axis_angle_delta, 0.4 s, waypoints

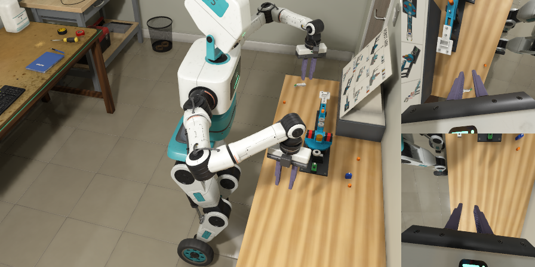R 402 -418 1064, 0 0 -100, 98 -17 0, 35. L 432 320 1017, 0 0 -100, -94 -35 0, 25. Base. Camera 400 -1354 2110, -22 71 -67, 96 26 -4

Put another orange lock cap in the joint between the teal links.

right position: -0.1 -0.1 0.0; rotation: 0.08 -0.99 -0.08 0.1
left position: 0.0 -0.1 0.0; rotation: 0.83 0.56 -0.03 0.1
base: 0.0 0.0 7.6
